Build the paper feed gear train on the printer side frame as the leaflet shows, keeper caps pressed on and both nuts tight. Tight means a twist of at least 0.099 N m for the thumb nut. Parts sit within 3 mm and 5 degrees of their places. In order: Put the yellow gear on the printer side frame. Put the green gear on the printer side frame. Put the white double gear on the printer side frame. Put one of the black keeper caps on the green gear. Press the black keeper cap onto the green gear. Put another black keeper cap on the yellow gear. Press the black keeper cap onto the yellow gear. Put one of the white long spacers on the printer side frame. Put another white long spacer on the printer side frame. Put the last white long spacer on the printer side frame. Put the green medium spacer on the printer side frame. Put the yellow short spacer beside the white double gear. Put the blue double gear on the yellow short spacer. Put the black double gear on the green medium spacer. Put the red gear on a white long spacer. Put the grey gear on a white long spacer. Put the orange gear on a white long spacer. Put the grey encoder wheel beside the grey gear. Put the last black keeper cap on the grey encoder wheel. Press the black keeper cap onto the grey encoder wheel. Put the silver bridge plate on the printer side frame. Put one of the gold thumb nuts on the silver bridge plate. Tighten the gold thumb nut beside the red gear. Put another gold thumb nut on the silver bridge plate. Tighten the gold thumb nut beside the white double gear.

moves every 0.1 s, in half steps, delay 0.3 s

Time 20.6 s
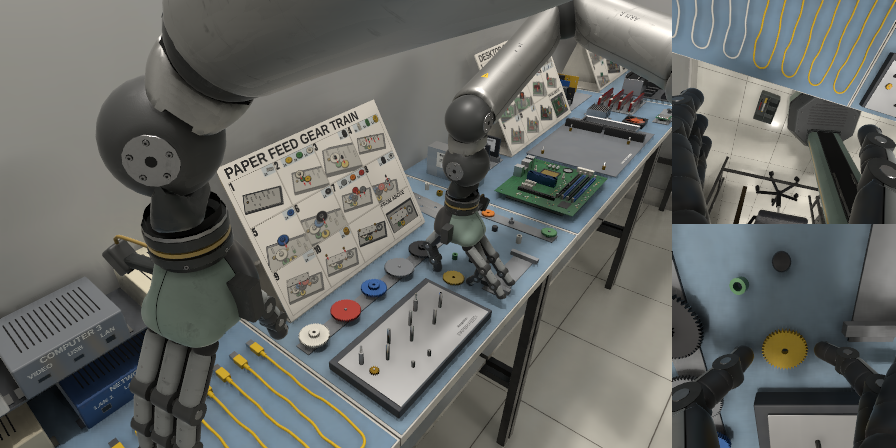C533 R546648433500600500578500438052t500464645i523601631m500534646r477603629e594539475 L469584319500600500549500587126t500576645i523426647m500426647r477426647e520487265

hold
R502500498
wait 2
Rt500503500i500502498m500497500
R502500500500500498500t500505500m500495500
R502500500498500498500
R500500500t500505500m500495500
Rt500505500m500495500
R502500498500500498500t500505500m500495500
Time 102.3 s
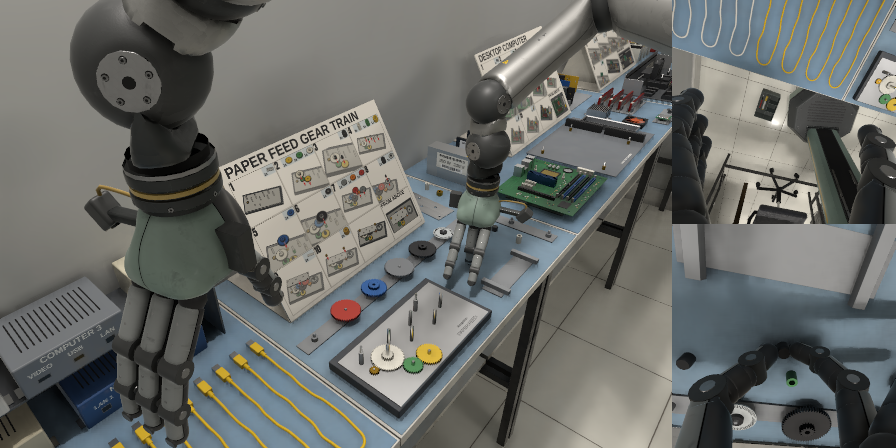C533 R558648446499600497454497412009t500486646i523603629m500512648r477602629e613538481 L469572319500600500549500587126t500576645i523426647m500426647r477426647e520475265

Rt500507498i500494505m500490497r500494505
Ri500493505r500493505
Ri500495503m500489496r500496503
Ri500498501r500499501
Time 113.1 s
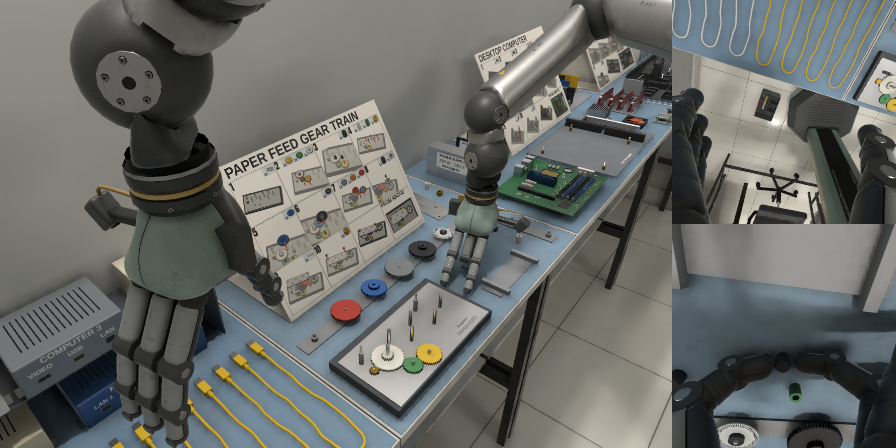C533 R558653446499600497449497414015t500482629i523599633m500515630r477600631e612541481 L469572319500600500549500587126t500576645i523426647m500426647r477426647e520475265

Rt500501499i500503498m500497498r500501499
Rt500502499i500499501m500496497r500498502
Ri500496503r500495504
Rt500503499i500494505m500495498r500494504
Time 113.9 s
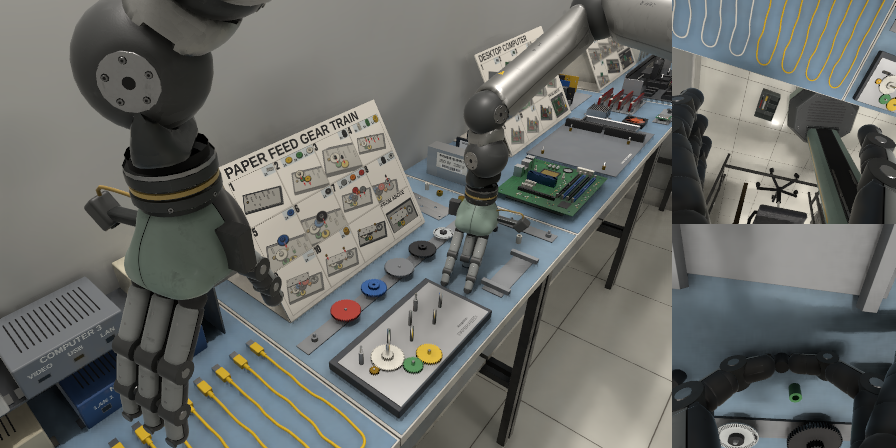C533 R558653446499600497449496414009t500484628i523596635m500511630r477596635e612541481 L469572319500600500549500587126t500576645i523426647m500426647r477426647e520475265

R502500502502500500500i500495503r500494504
Ri500497502r500495503
Ri500497502r500497502
Ri500495503r500496503
Rr500494504
R504500500r500496503
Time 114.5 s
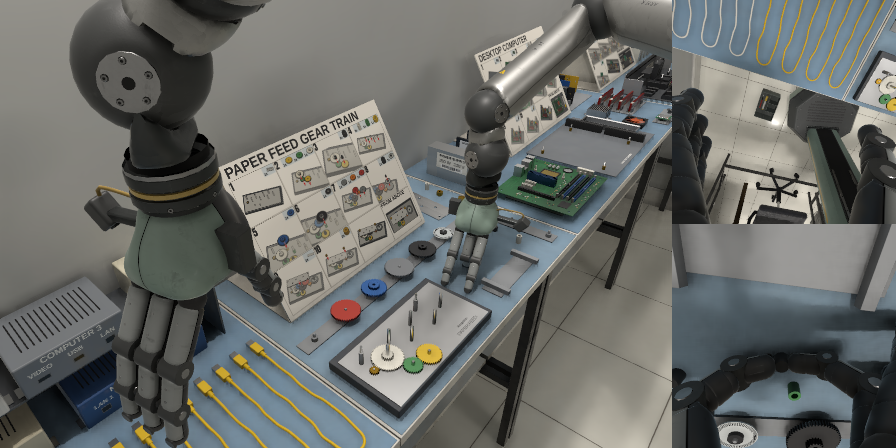C533 R558652446498600496449496414008t500484629i523593637m500510631r477592637e613541481 L469572319500600500549500587126t500576645i523426647m500426647r477426647e520475265

R504498500i500494504r500499501
R504494500
R502490500
R502486500
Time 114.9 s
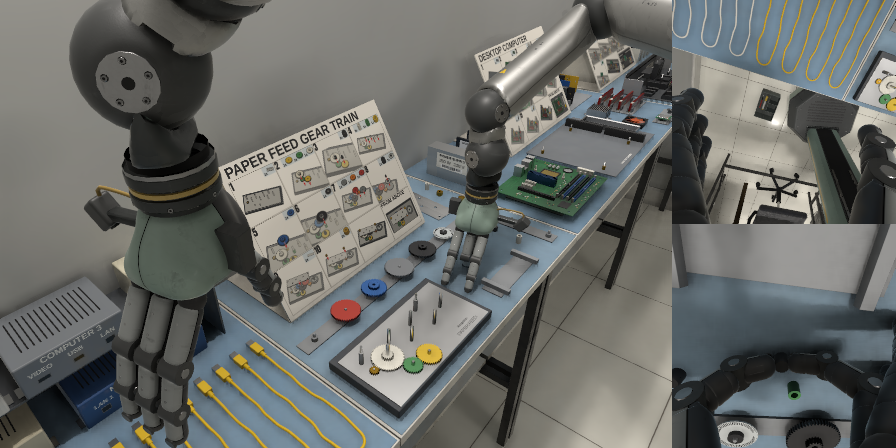C533 R558652446498600496449496414008t500484629i523591638m500510631r477592638e613541481 L469572319500600500549500587126t500576645i523426647m500426647r477426647e520475265

R502482498
R502482498
R500482498
R500486498
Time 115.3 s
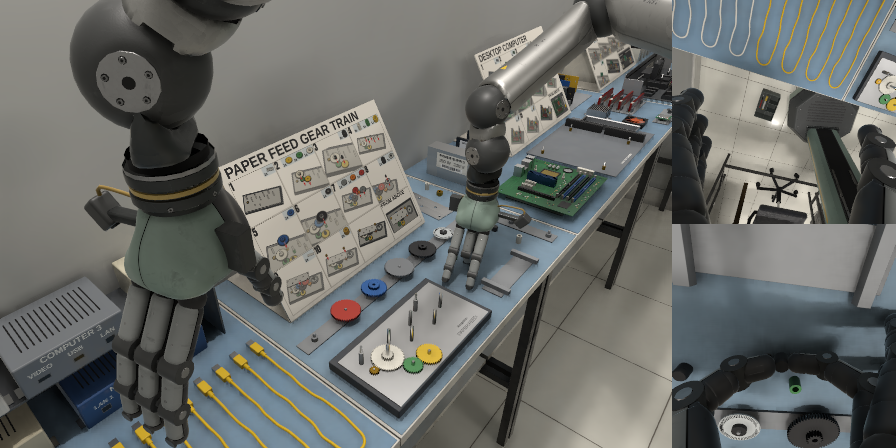C533 R558650446498600497449496414008t500484629i523587641m500510631r477591639e613540482 L469572319500600500549500587126t500576645i523426647m500426647r477426647e520475265

R502490500
R502492500
hold
hold
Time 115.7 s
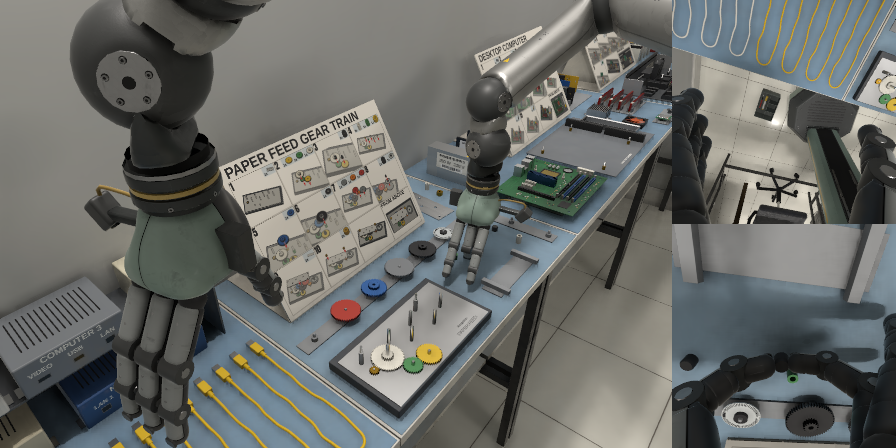C533 R558647446498600497449497414008t500484629i523586641m500510631r477591639e614539482 L469572319500600500549500587126t500576645i523426647m500426647r477426647e520475265

hold
R502496498
R502492496
R502484494
R500478492
R497470488
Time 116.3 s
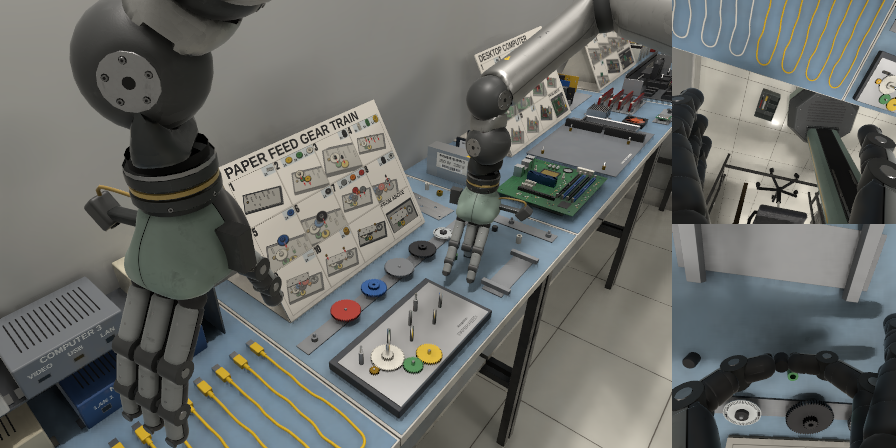C533 R558646446498600497449497414008t500484629i523586641m500510631r477591639e614538482 L469572319500600500549500587126t500576645i523426647m500426647r477426647e520475265

R497462484
R495458478500496500500
R488458471500494500500
R481464457500490500500e457474489
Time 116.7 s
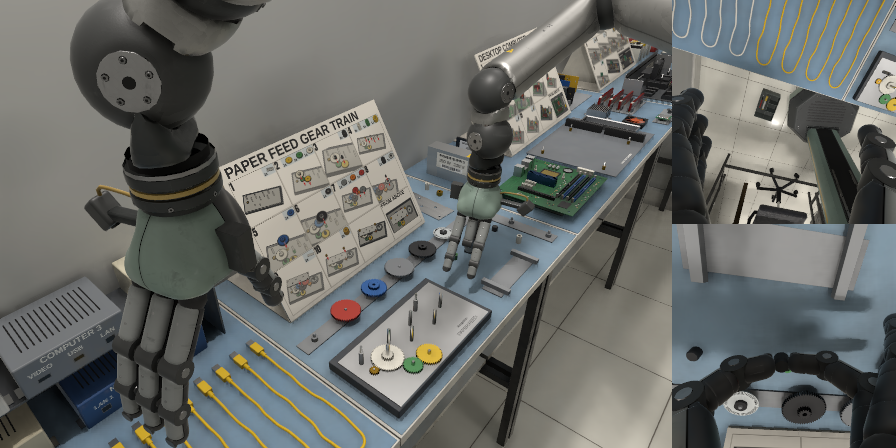C533 R558641444498600497449497414008t500484629i523586641m500510631r477591639e614536482 L469572319500600500549500587126t500576645i523426647m500426647r477426647e520475265

R473472446500484500500
R468482436500480498500
R466492430500476500500
R465498426498472500500
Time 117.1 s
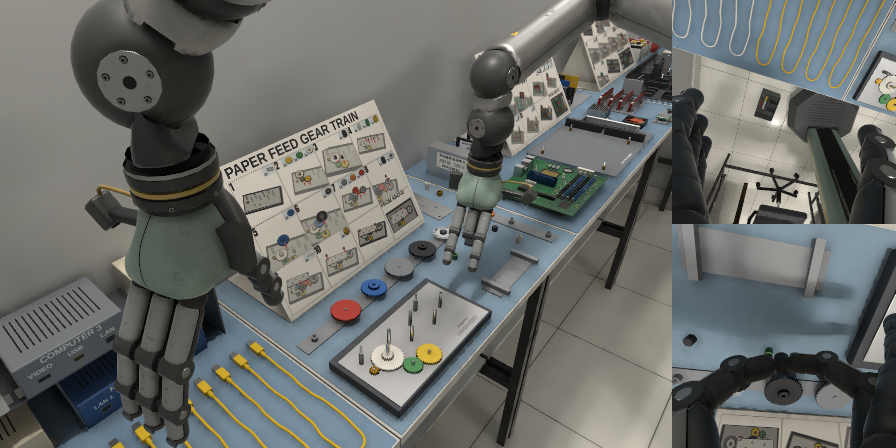C533 R555633438498600497453496412008t500484629i523586641m500510631r477591639e610532480 L469572319500600500549500587126t500576645i523426647m500426647r477426647e520475265

R465500426498470500500e420494463
R463500426498470500500
R461500424500468502500
R463500424500468500500
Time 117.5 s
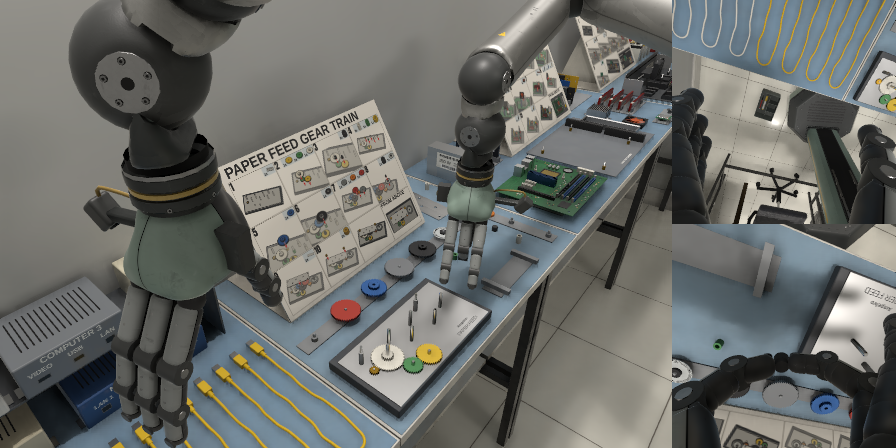C533 R547631424499600497469496405008t500484629i523586641m500510631r477591639e594530475 L469573319500600500549500587126t500576645i523426647m500426647r477426647e520475265

R463500422498466500500
R463500424498468500500
R463500426498472502500e436496438
R464498430498476502500
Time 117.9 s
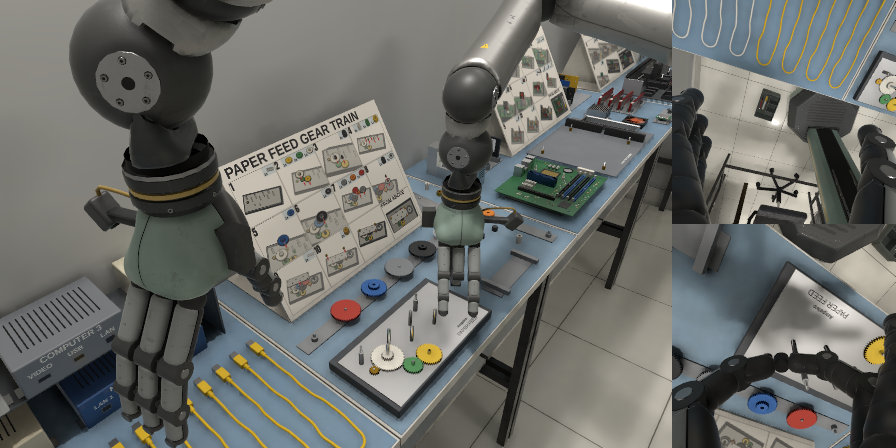C533 R539631408500600496492496400008t500484629i523586641m500510631r477591639e576529465 L469572319500600500549500587126t500576645i523426647m500426647r477426647e520475265

R464498434500478500500
R466502438500482500500
R468506442500486502500
R473516450
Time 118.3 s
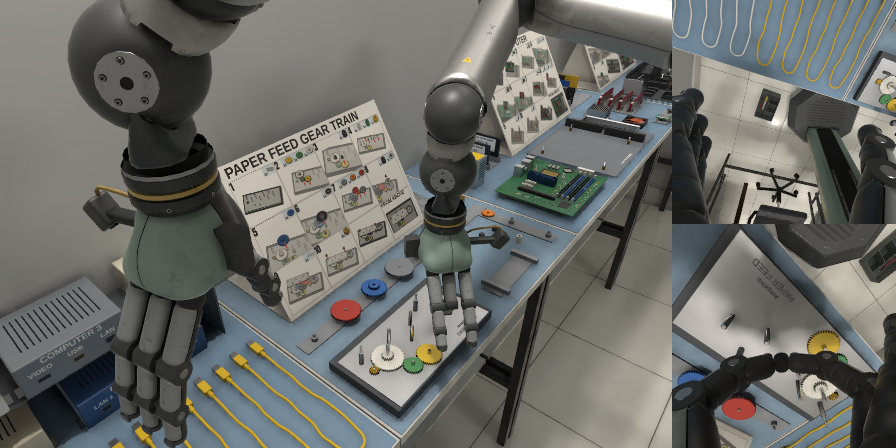C533 R530631391501600495514495401008t500484629i523586641m500510631r477591639e562529452 L468572319500600500549500587126t500576645i523426647m500426647r477426647e520475265

R479524459498498500500
R486530475
R491534487
R494530492500500502500
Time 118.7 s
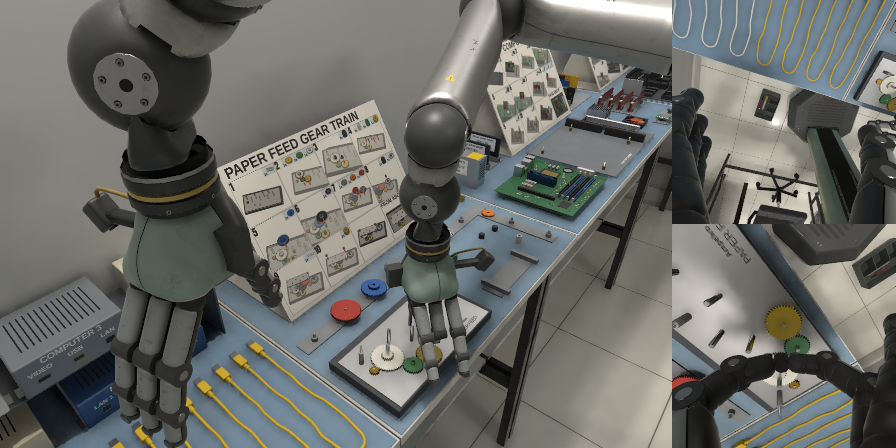C533 R523633379502600496524496403008t500484629i523586641m500510631r477591639e553531440 L468573319500600500549500587126t500576645i523426647m500426647r477426647e520475265

R496522494
R500516498
R502508500
hold
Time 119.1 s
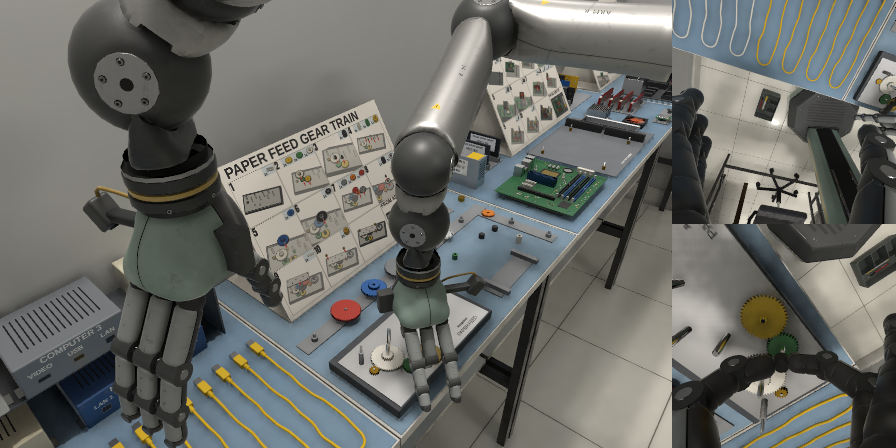C533 R519641374502600495524495403008t500484629i523586641m500510631r477591639e550537435 L469573319500600500549500587126t500576645i523426647m500426647r477426647e520475265

R502500502
hold
hold
hold
R502498500
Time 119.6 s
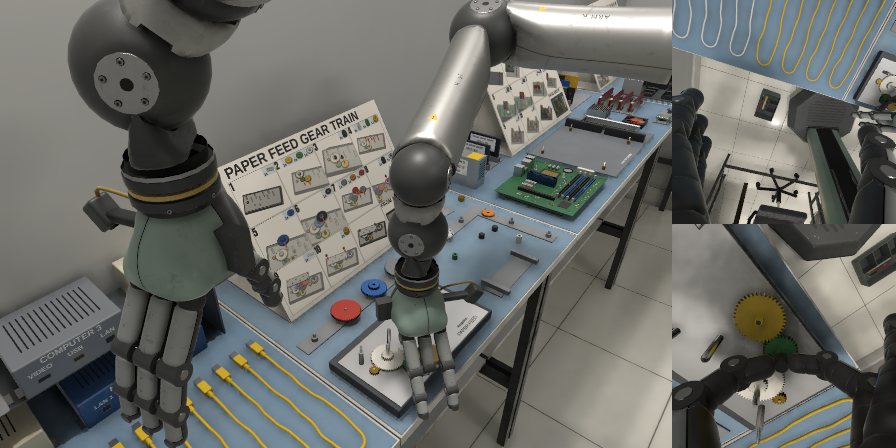C533 R519643374501600495524495403008t500484629i523586641m500510631r477591639e549538435 L469573319500600500549500587126t500576645i523426647m500426647r477426647e520475265

hold
R502500500
hold
R502502500
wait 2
R504500502
R504502500
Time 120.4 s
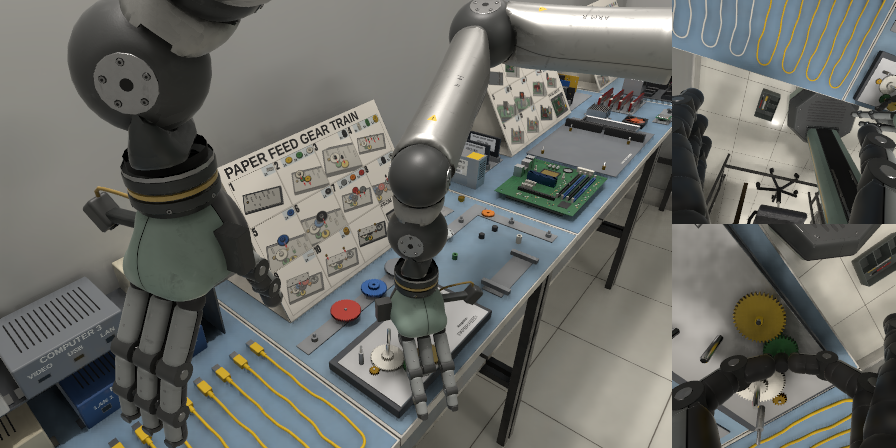C533 R519643374501600495524495403008t500484629i523586641m500510631r477591639e549538435 L469573319500600500549500587126t500576645i523426647m500426647r477426647e520475265

R502502500
hold
R502502500
hold
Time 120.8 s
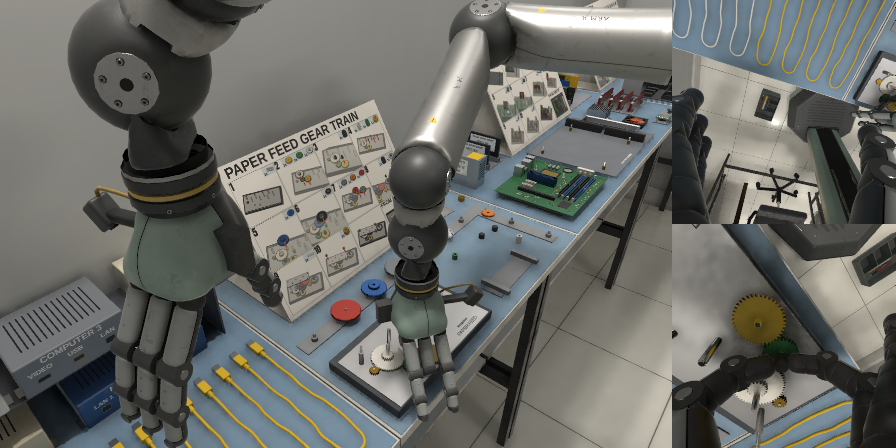C533 R519644374501600495524495403008t500484629i523586641m500510631r477591639e549539435 L469573319500600500549500587126t500576645i523426647m500426647r477426647e520475265

R502502500
R502502500
R504502500
hold
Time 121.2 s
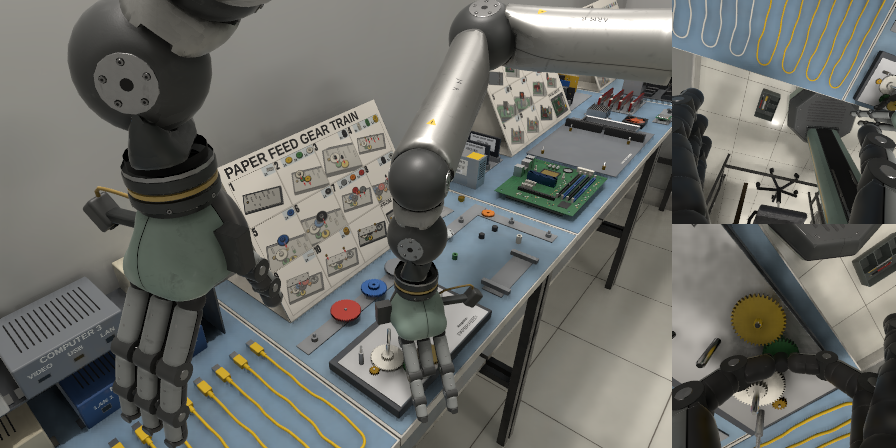C533 R519644374501600496524495403008t500484629i523586641m500510631r477591639e549539435 L469573319500600500549500587126t500576645i523426647m500426647r477426647e520475265

R502500500
R502500500
hold
hold
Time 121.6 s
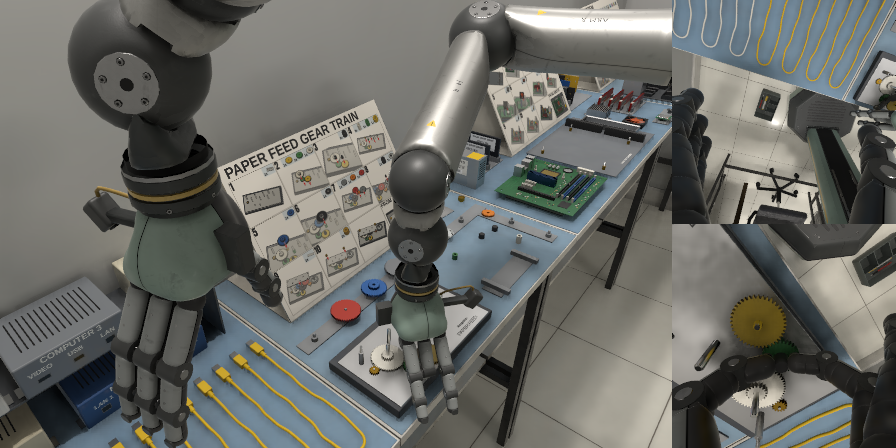C533 R519645374501600495524495403008t500484629i523586641m500510630r477591639e549539435 L469573319500600500549500587126t500576645i523426647m500426647r477426647e520475265

Rt500502499m500498499
Rt500501500m500499500
Rt500499500m500501500
hold
Rt500498500m500501500
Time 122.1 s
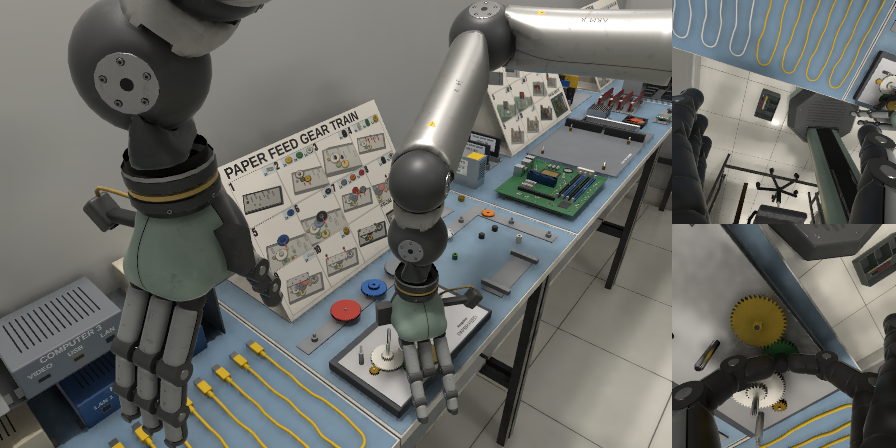C533 R519645374501600495524495403009t500484629i523586641m500510631r477591639e549539435 L469573319500600500549500587126t500576645i523426647m500426647r477426647e520475265

Rt500498500m500502500
Rt500497500m500503500
Rt500497500
Rt500498500
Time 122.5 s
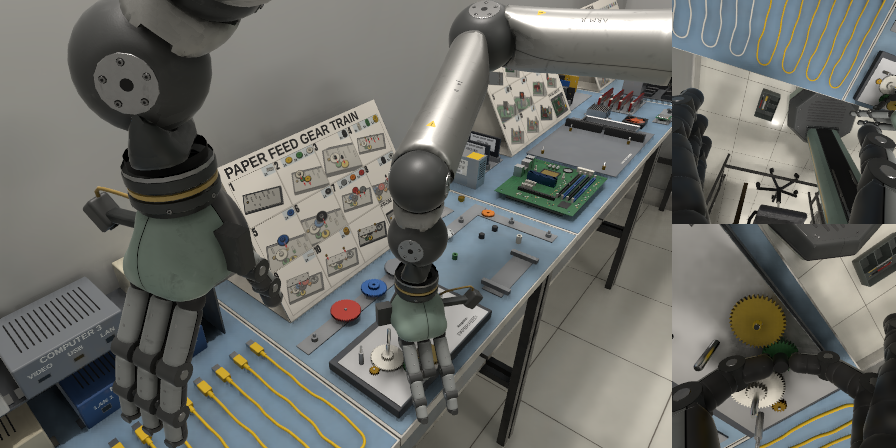C533 R519645374501600495524495403011t500482629i523586641m500511631r477591639e549540435 L469573319500600500549500587126t500576645i523426647m500426647r477426647e520475265

Rt500501500i500508495m500502500r500506496
Rt500502500i500511492m500502500r500509493
R502496502i500513491
R502492502i500508493r500506495
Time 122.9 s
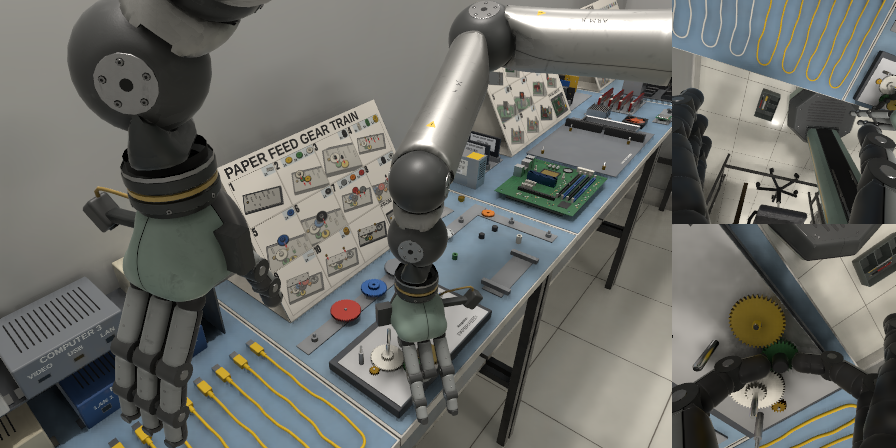C533 R519645374501600495524495403016t500480629i523587641m500514631r477591639e549540435 L469573319500600500549500587126t500576645i523426647m500426647r477426647e520475265

R502488500i500508493r500504496e500488496
R502486500i500507494r500503497 Le496502504
R504484502i500505495r500504496
R502486504r500503498
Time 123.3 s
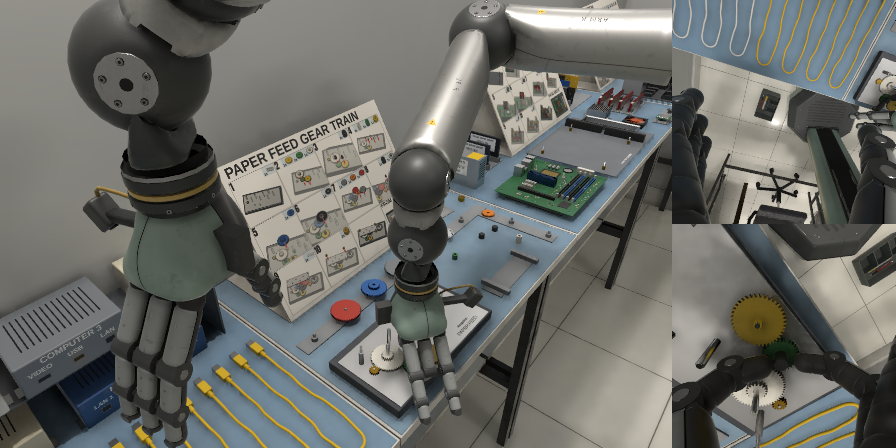C533 R519644374501600495524495403016t500482629i523597634m500516631r477599632e549538435 L469573319500600500549500587126t500576645i523426647m500426647r477426647e521476265

Ri500502498
R502496502r500504496
Rr500502498
hold
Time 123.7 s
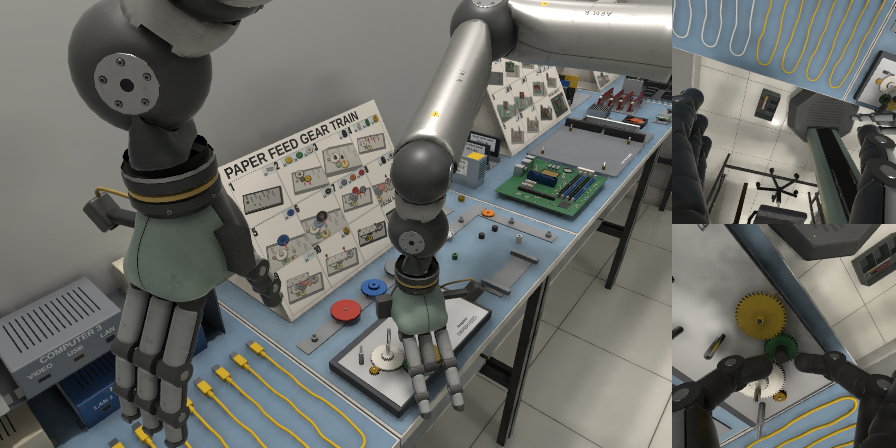C533 R519642374501600495524495403016t500482629i523601630m500516631r477600632e549536435 L469573319500600500549500587126t500576645i523426647m500426647r477426647e520475265

hold
R502498500
Rt500502501m500498500
Rt500505501m500495500
Rt500505500m500495500
Rt500505500m500495500
Rt500504500m500495500
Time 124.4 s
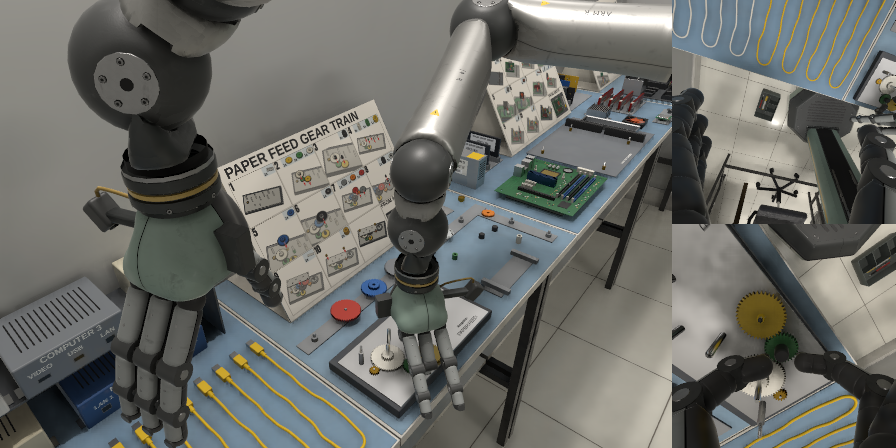C533 R519642374501600495524495403016t500482629i523603629m500516631r477602629e549536435 L469573319500600500549500587126t500576645i523426647m500426647r477426647e520475265

Rt500504500m500495500
Rt500504500m500495500
R504502500t500504500m500496500
R504506500t500505499
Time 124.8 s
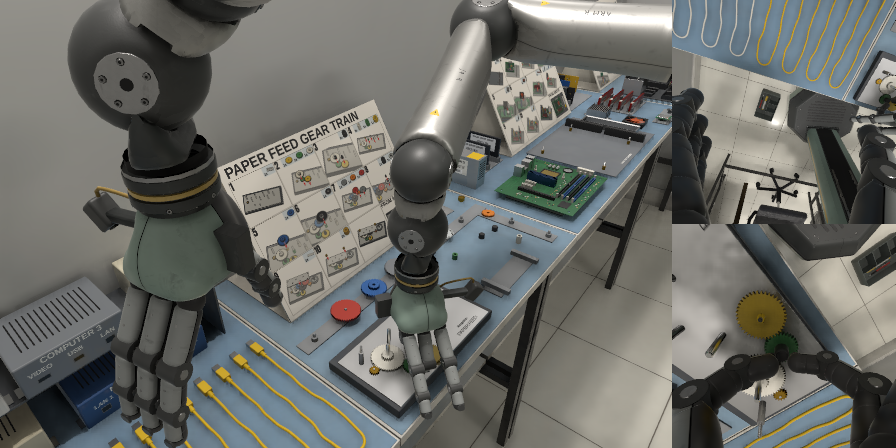C533 R519642374501600495524495403004t500488629i523603629m500509631r477602629e549536435 L469573319500600500549500587126t500576645i523426647m500426647r477426647e520475265

R502510500t500501499m500498499
R502512500t500503497i500497503m500493495r500497502
Rt500506495i500494505m500487492r500494505
Rt500509495i500494505m500485491r500494505
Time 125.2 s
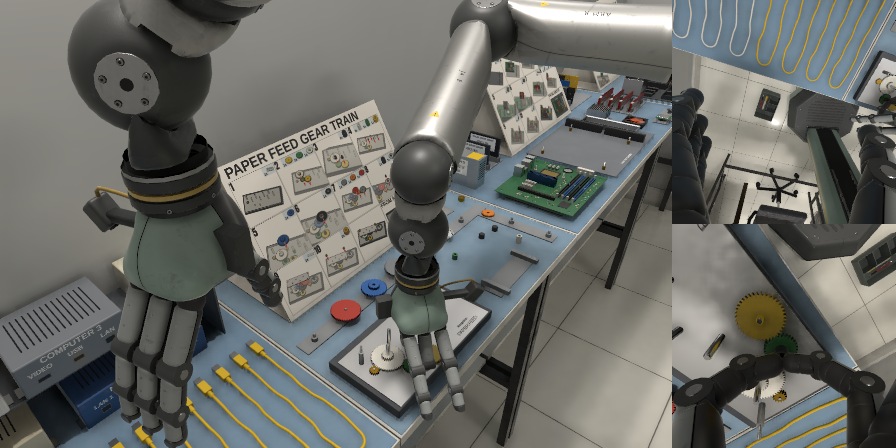C533 R519642374501600496524495403000t500491629i523603629m500506631r477602629e549536435 L469573319500600500549500587126t500576645i523426647m500426647r477426647e520475265

Ri500494505r500494505
R504508500i500494505r500494505
Ri500494505r500493505
R504510498i500493505r500493504
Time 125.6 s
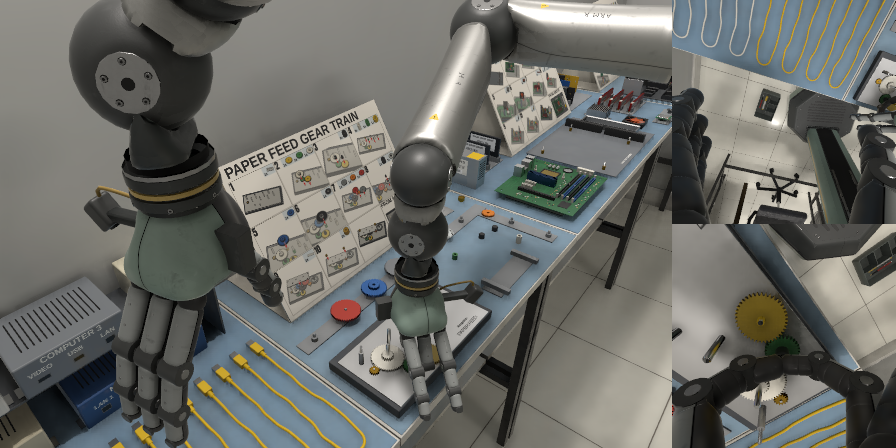C533 R519643374501600496524495403000t500491627i523598633m500504629r477597634e549537435 L469573319500600500549500587126t500576645i523426647m500426647r477426647e520475265

Rr500493504
Rr500493504
Ri500498501r500493504
Ri500497502r500493504
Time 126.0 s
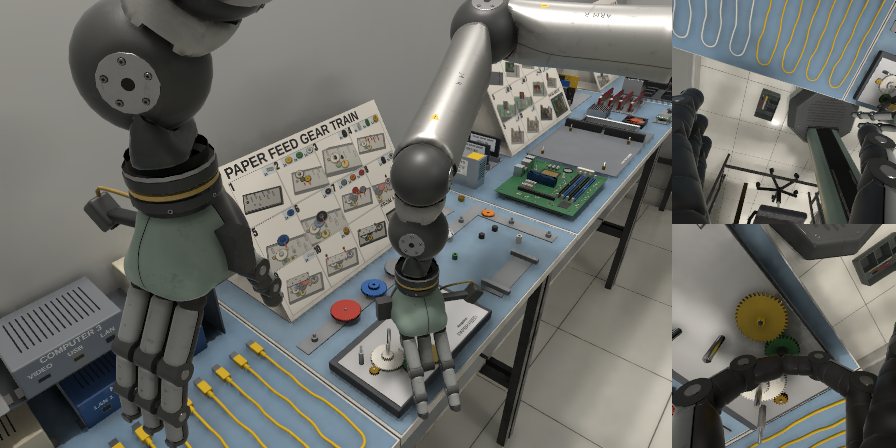C533 R519643374501600496524496403000t500491627i523591639m500504629r477589639e549537435 L469572319500600500549500587126t500576645i523426647m500426647r477426647e520475265

Rr500494503
Ri500497502
Ri500499500
Rr500498501
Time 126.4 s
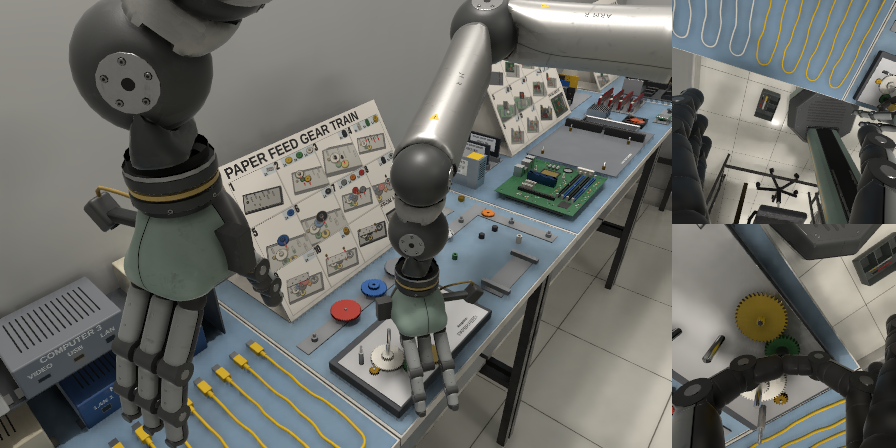C533 R519643374501600496524496403000t500491627i523588641m500504629r477582643e549537435 L469572319500600500549500587126t500576645i523426647m500426647r477426647e520475265

hold
Ri500497501
R504508498t500508496i500496502
R504506498t500504498i500502499m500493495r500507497
R504502498t500495501i500512492m500505500r500517490
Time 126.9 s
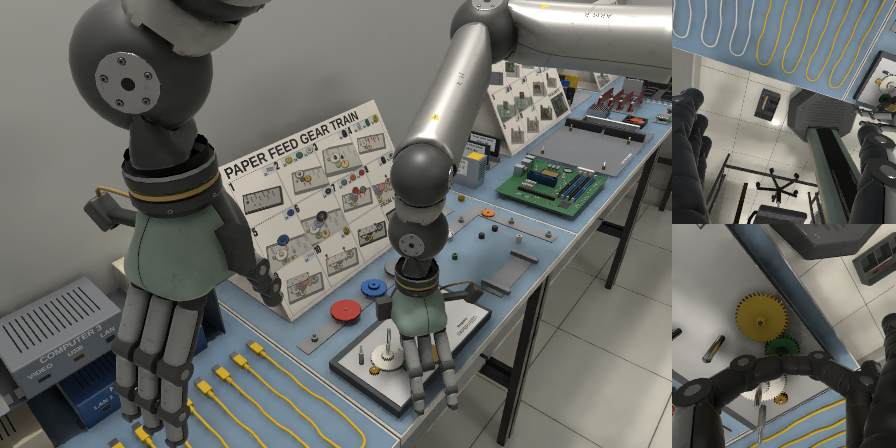C533 R519643374501600496524496403000t500491627i523583643m500504629r477577645e549537435 L469572319500600500549500587126t500576645i523426647m500426647r477426647e520475265

R504500498t500490502i500513491m500513501r500518489
R502498500t500489502i500513491m500514502r500514490
Rt500489502i500511492r500512491
Rt500491502i500507495
R504502502t500496501i500504497
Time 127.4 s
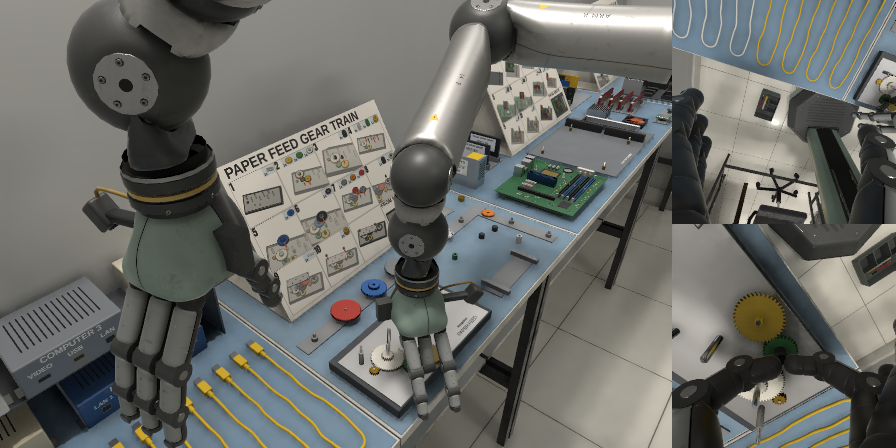C533 R519643374501600495524495403006t500487627i523593636m500511629r477593637e549537435 L468573319500600500549500587126t500576645i523426647m500426647r477426647e520475265

R502504500t500499500
R502506500t500501500
R502508500t500502500
R504508502
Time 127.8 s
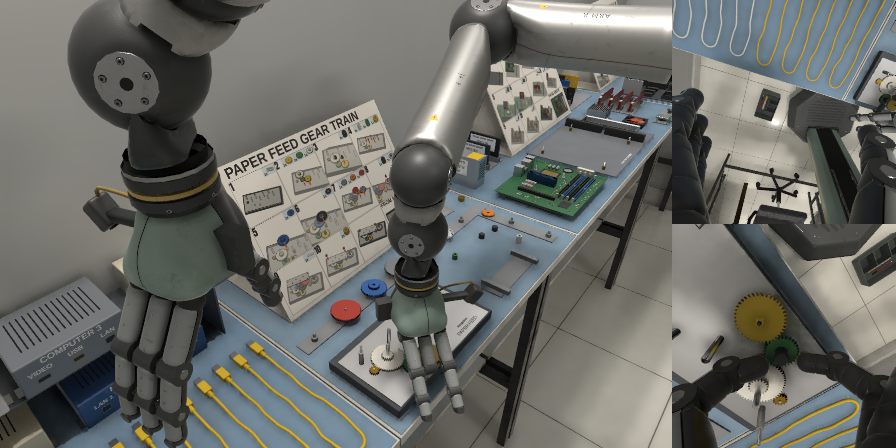C533 R519643374501600495524495403022t500479629i523602629m500518631r477602630e549537435 L469572319500600500549500587126t500576645i523426647m500426647r477426647e520475265

R504506502
hold
R502500500
hold
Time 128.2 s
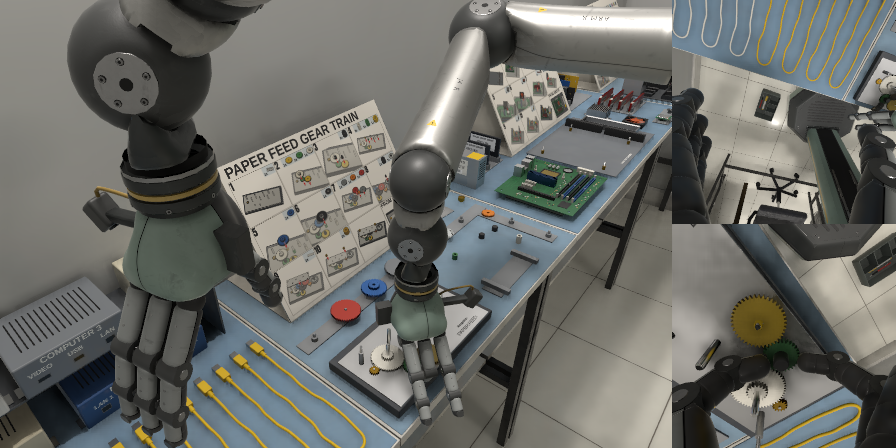C533 R519645374501600495524495403020t500480629i523602630m500518631r477602629e549538434 L469572319500600500549500587126t500576645i523426647m500426647r477426647e520475265

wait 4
R504500502
hold
hold
hold
Rt500502500m500496500
Rt500504500m500495500
Rm500495500
Rt500504500m500495500
Rm500495500
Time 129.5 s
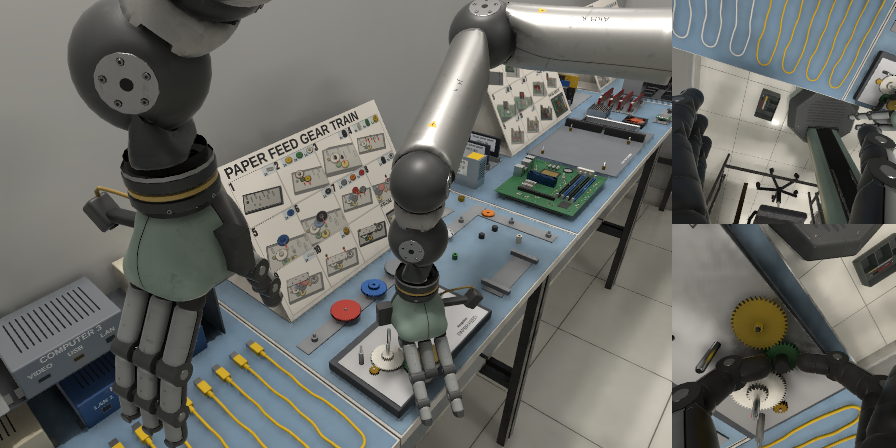C533 R519645374501600496524495403018t500481629i523602630m500517631r477602629e549538435 L469573319500600500549500587126t500576645i523426647m500426647r477426647e520475265

Rt500501500m500495500
Rt500499500m500498499
Rt500501499i500499501m500496497r500498502
Ri500495504m500496496r500495505
Rt500504499i500493506m500495497r500493506
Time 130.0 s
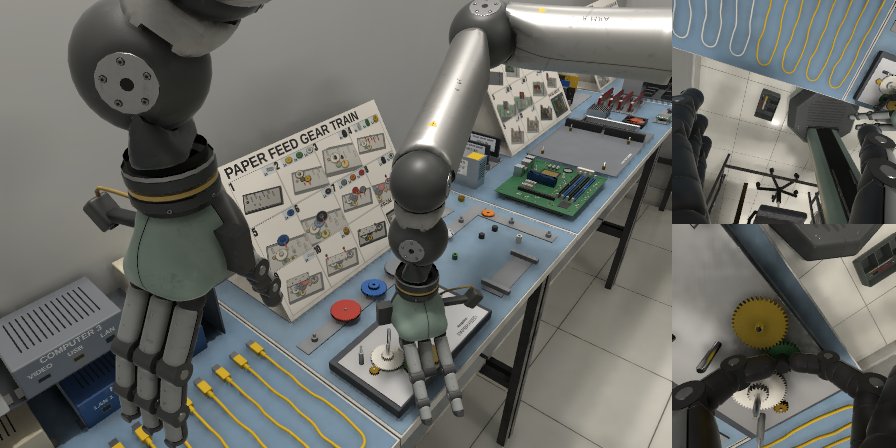C533 R519645374501600496524495403010t500484629i523602630m500511631r477602629e549538435 L469573319500600500549500587126t500576645i523426647m500426647r477426647e520475265

Ri500493506r500493506
Rt500503499i500494505r500494505
hold
Rr500497502
hold
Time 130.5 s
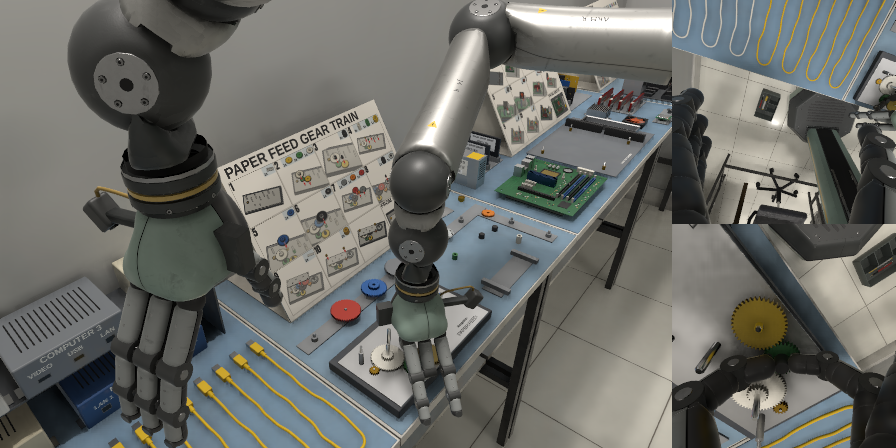C533 R519645374501600496524495403009t500484628i523596635m500511630r477596635e549538435 L469573319500600500549500587126t500576645i523426647m500426647r477426647e520475265

hold
hold
R502498500
hold
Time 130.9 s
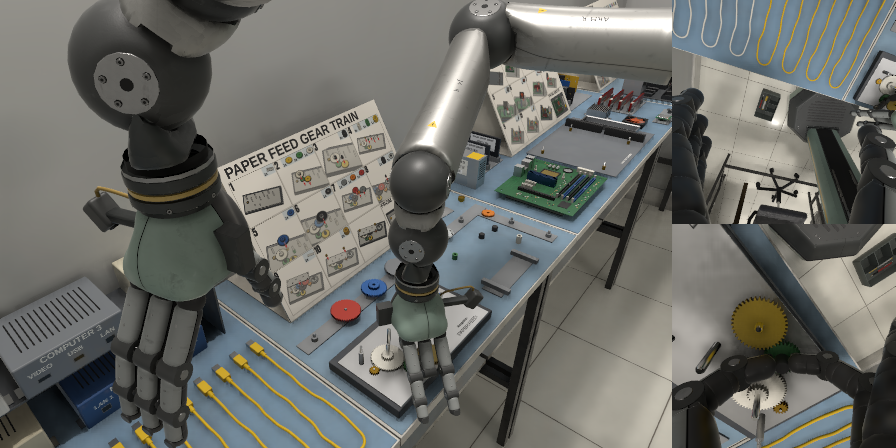C533 R519645374501600496524495403008t500485628i523591639m500511630r477590639e549538435 L469573319500600500549500587126t500576645i523426647m500426647r477426647e520475265

hold
R502496502
hold
hold
R502498500
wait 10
R502496500
hold
hold
hold
hold
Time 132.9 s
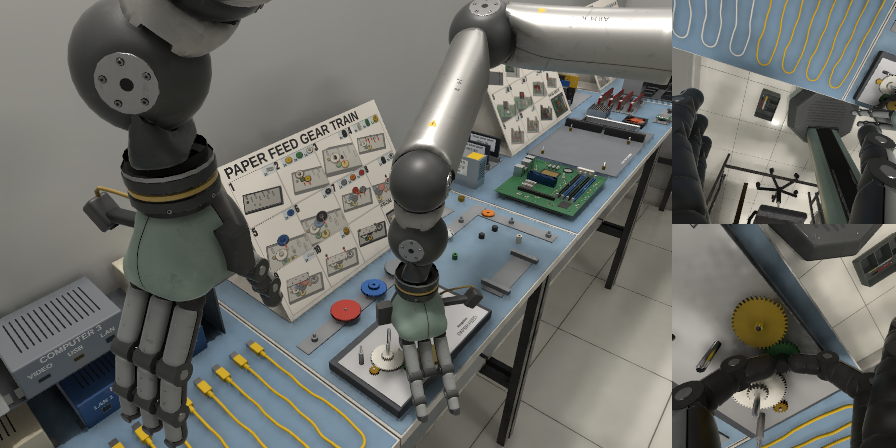C533 R519645374501600495524495403009t500484629i523591639m500511631r477588641e549538435 L469573319500600500549500587126t500576645i523426647m500426647r477426647e520475265

hold
Rm500496499r500502498
Rt500501499m500499499r500501499
Rt500499500m500501500r500501500
hold
Rt500499500
R504498502t500499500m500501500
Rt500497500m500503500r500499501
Rt500493500i500503498m500507500r500504498
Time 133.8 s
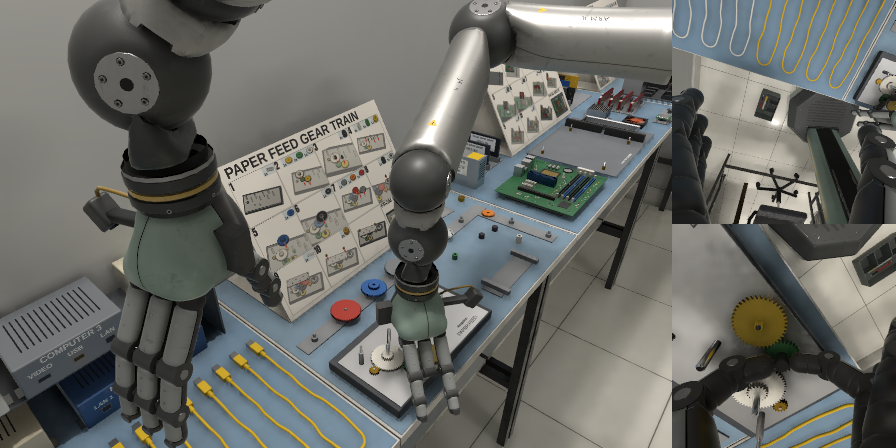C533 R519645374501600495524495403011t500483629i523591639m500512631r477587641e549538435 L469573319500600500549500587126t500576645i523426647m500426647r477426647e520475265

Rt500495500i500506496r500509494
Rt500497500i500505496r500507495
Rt500501500i500505496
Rt500501500r500506495
R502498500
